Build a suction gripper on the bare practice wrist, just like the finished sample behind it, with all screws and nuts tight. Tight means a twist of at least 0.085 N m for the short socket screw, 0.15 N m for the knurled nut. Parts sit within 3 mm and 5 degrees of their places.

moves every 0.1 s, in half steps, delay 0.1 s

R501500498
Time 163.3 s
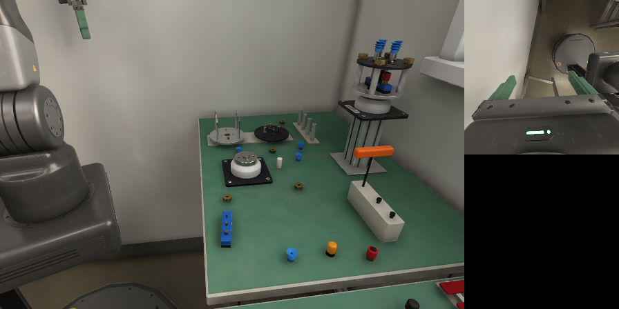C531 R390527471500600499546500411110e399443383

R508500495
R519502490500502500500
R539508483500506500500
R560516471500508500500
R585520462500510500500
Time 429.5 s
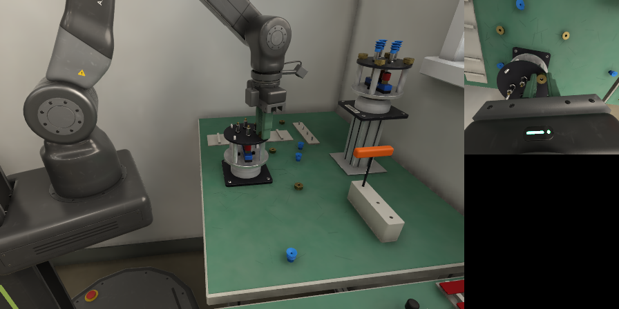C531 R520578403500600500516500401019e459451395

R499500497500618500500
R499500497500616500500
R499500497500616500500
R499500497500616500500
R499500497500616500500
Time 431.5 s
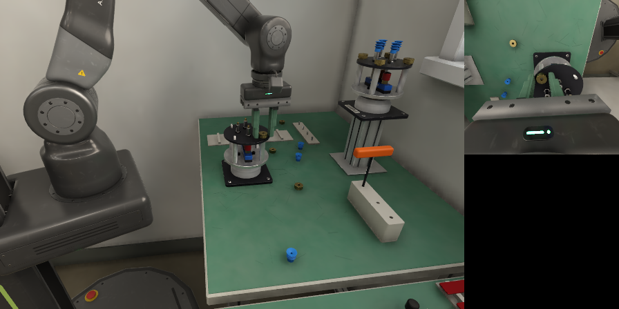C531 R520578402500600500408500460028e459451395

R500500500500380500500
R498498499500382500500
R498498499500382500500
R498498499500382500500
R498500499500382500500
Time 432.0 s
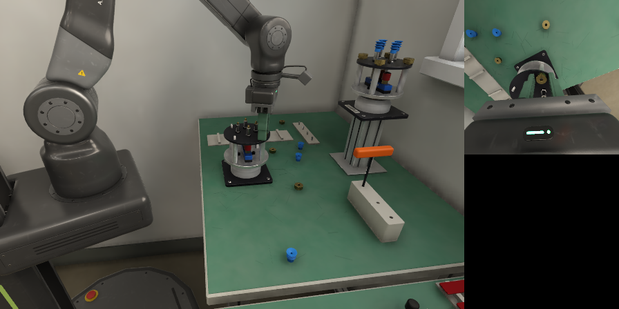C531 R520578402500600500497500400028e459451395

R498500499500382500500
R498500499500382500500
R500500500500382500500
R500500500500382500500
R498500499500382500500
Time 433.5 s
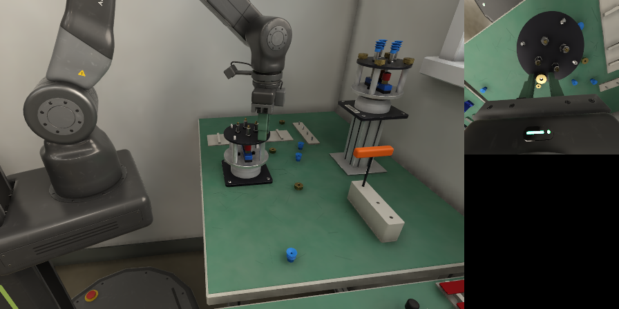C531 R520578403500600500530500595020e459451396

R498498499500614500500
R500498500500618500500
R500498500500618500500
R500496500500618500500
R500496500500620500500
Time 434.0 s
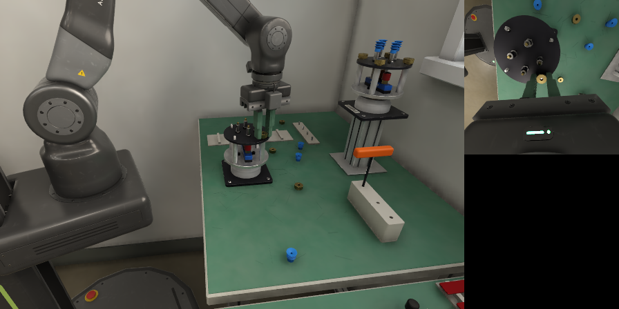C531 R520579403500600500598500520019e459451395

R500496500500620500500
R500496500500618500500
R500496500500618500500
R500496500500618500500
R501496498500618500500
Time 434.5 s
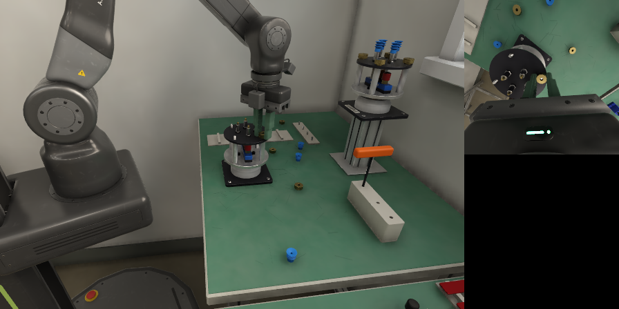C531 R520579402500600500560500420019e459451395

R501496498500618500500
R501498498500618500500
R501496498500618500500
R501496498500620500500
R501496498500620500500
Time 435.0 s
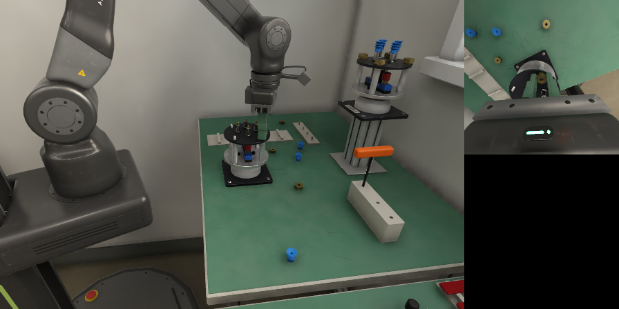C531 R520579403499600500455500411019e459451396

R498496499500620500500
R498498499500620500500
R498498499500620500500
R498500499500620500500
R500500500500620500500
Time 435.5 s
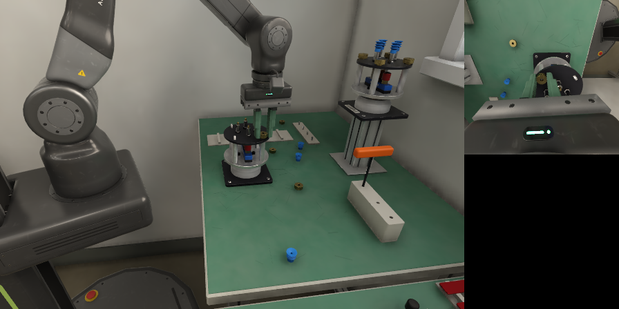C531 R520578402499600500400499502021e459451395

R500500500500620500500
R500500500499612497508
R500500500499576497500
R500498500500538500500
R499498497500514500500
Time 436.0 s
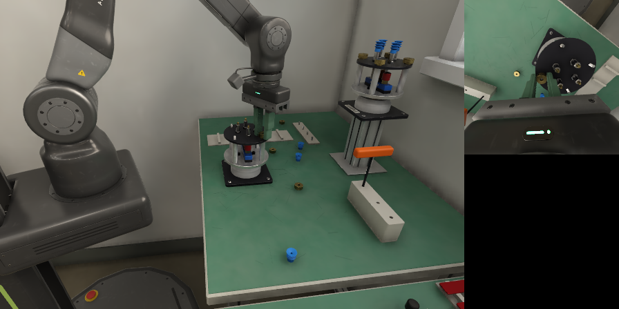C531 R520578403500600500440500580028e459451395

R498500499500504500500
hold
hold
R498498499
hold
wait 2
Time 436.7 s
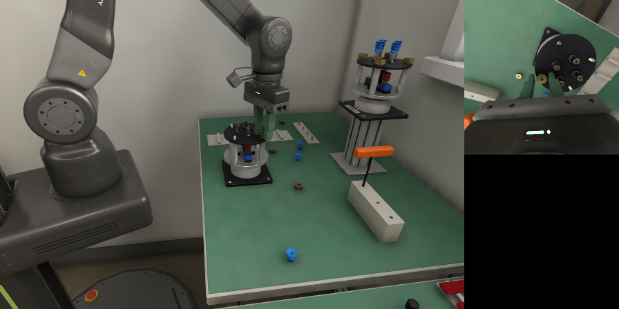C531 R520578403500600500443499582028e459451395

R498488499
R498472499500498500500
R499452497500486500500
R503438497500468500500
R508452495500442500500
R514476492500418500505
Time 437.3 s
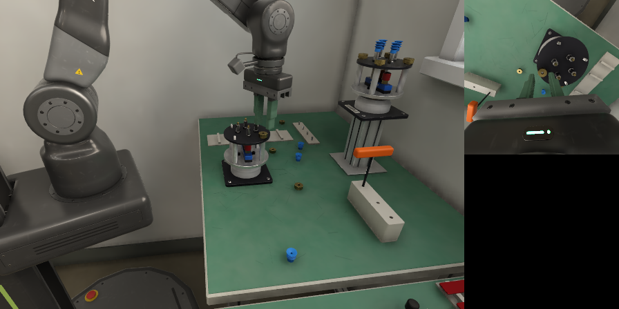C531 R521568402500600501429500571028e452448392

R518496492500408500500
R516506491500404500500
R514512490500404500500
R516514491500404500500
R516516491500404500500
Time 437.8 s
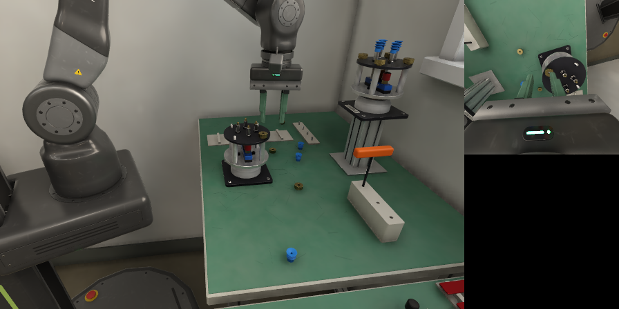C531 R526568400499600500400499490033e457449393

R516518491500404500500
R516518491501404498500
R514518490501404498500
R514520492500404500500
R515522493500404500500
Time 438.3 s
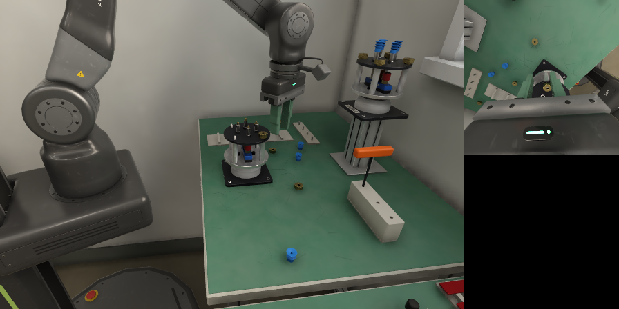C531 R530573397500600500447500415033e463452393

R516524491500404500500
R515524489500404500500
R516526491500404500500
R518526492501404498500
R517528489501404498500
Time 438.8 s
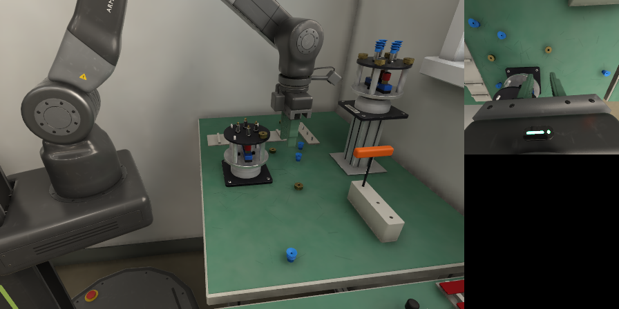C531 R536581395499600500535500406033e471457394

R517528489498404499500
R516530491498404499500
R515532493500404500500
R515538493500406500500
R516544491501406498500
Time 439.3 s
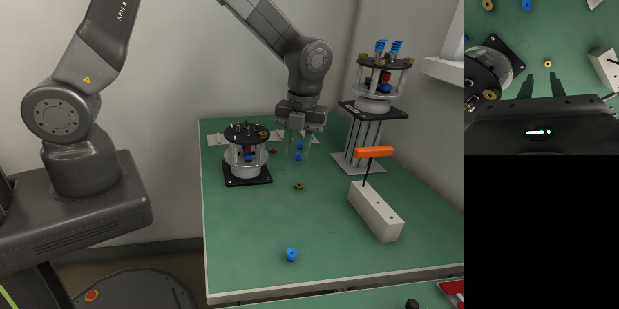C531 R541589393500600500595500470033e480463394

R514550490501412498500
R512554492500426500500
R506552496500450500500
R501544498501472498500
R496528499501488498500
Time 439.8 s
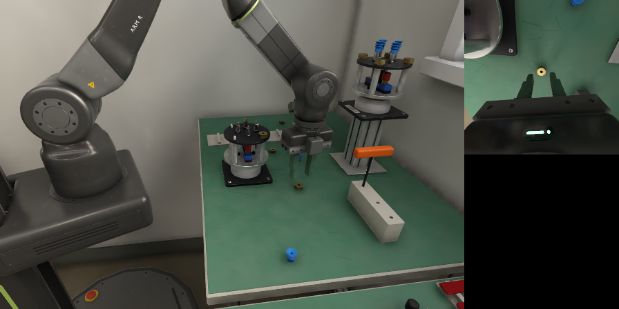C531 R544604391500600500594500535033e490471395

R496514500
R496506500
R498502499
hold
hold
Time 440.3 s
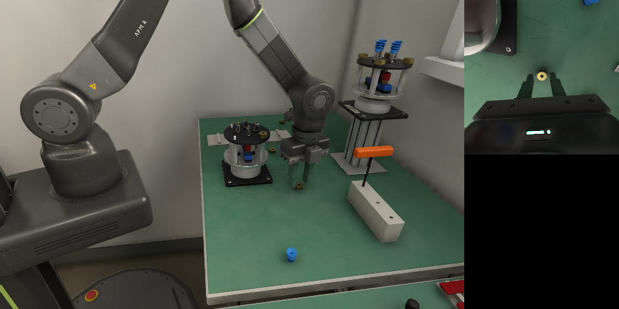C531 R544607391500600500593500538033e491472395

R497498501
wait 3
R498504499
R499510502
R499514502
R498514499500500500466
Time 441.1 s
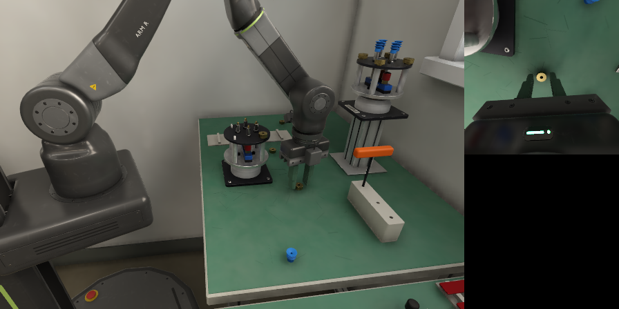C531 R544609391500600500593500538033e493474396

R498508499
R498504499
hold
hold
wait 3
R496486500
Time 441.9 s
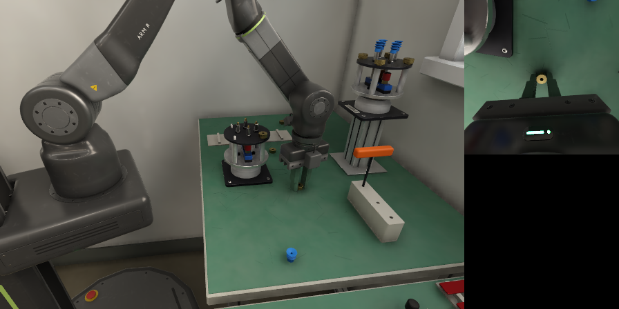C531 R544611391500600500593500538021e493474396

R492470499500498500500
R487444501500492500500
R481422504500484500500
R471402508498470499500
R460392510500458500500
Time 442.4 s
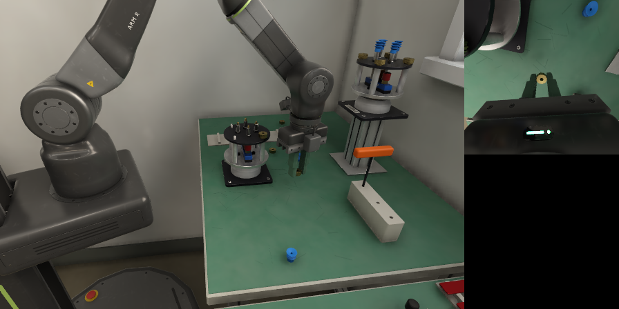C531 R540594392501600500587500549021e481463394

R447394514500448500500
R439404515500440500500
R430414516499432502500
R422422515499426502500
R414436519500420500500
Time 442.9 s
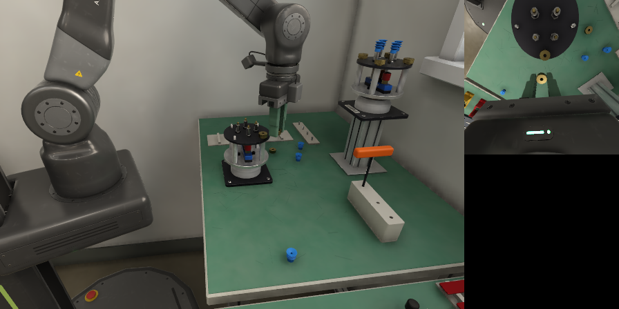C531 R523568396501600500544500590021e454448391

R411456520502418501500
R416494519501424503500
R429532518499436502500
R455548511500458500500
R479544505500480500500
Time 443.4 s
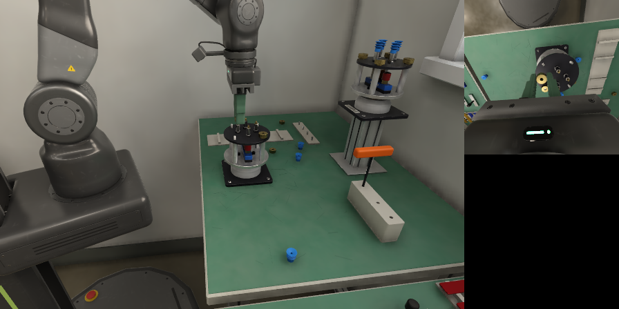C531 R503569400501600500483500598021e440444389

R493530502
R497516501
R497506501
R499504502
R500502500
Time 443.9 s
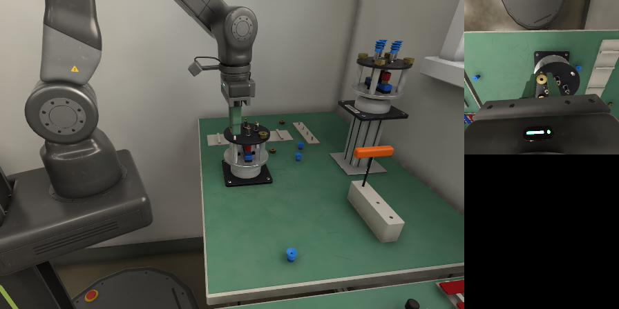C531 R502574401500600500480500598021e444445391

hold
hold
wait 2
R498502499502500501500
R498506499
R500506500
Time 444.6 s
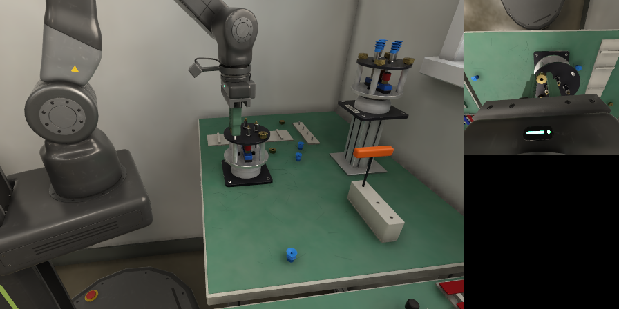C531 R502575401500600501480499598021e444445391

R497504501
R498504499
R500504500
R500502500
R497502501
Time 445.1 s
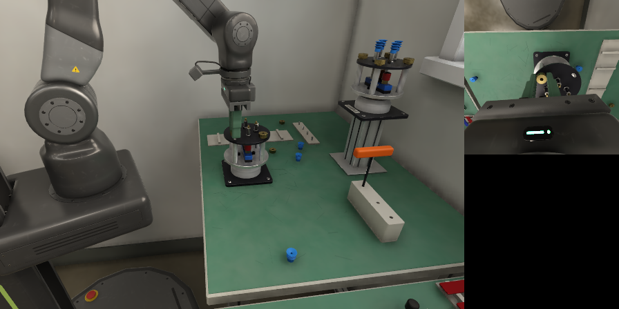C531 R502576401500600501480499598021e445445392

R498504499
R500504500
R500506500
R500506500
hold
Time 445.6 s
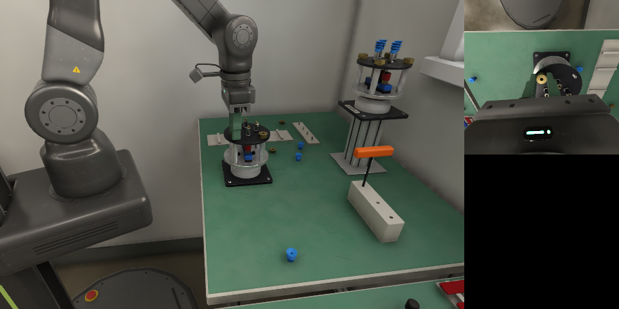C531 R502578401500600501480499598021e447446392

hold
R500502500500548500500
R501502498500598500500
R501500498500616500500
R500500500499618502500
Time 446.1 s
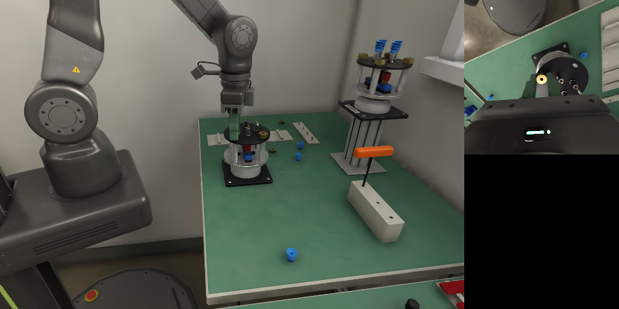C531 R502578401500600501537499593021e447446392

R499500497500618500500
R499500497500616500500
R499500497500616500500
R498500499500618500500
R498500499500618500500
